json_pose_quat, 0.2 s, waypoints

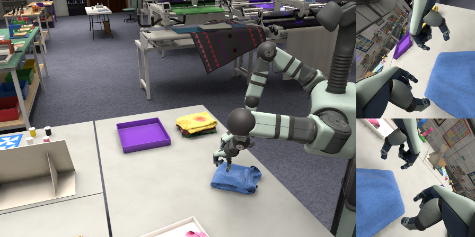R 450 -60 107, 0 0 -100, 89 46 0, 30, tips 12 10 104, 13 68 105, 5 37 63, -8 34 55. L 446 72 107, 0 0 -100, -90 43 0, 29, tips 12 -11 104, 13 -69 106, 6 -36 62, -8 -34 56. Base. Camera 214 1183 893, 33 -84 -44, -94 -35 -3
{"right": {"position": [0.450, -0.060, 0.107], "rotation": [0.000, -0.518, -0.855, 0.000], "gripper": 0.030, "thumb": [0.012, 0.010, 0.104], "index": [0.013, 0.068, 0.105], "middle": [0.005, 0.037, 0.063], "ring": [-0.008, 0.034, 0.055]}, "left": {"position": [0.446, 0.072, 0.107], "rotation": [0.000, 0.536, -0.844, -0.002], "gripper": 0.029, "thumb": [0.012, -0.011, 0.104], "index": [0.013, -0.069, 0.106], "middle": [0.006, -0.036, 0.062], "ring": [-0.008, -0.034, 0.056]}, "base": [0.000, 0.000, 0.000]}

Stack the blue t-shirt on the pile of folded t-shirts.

{"right": {"position": [0.455, -0.060, 0.107], "rotation": [0.000, -0.520, -0.854, -0.001], "thumb": [0.012, 0.009, 0.104]}, "left": {"position": [0.451, 0.071, 0.107], "rotation": [0.000, 0.539, -0.842, 0.002], "thumb": [0.013, -0.010, 0.104], "ring": [-0.008, -0.033, 0.056]}}
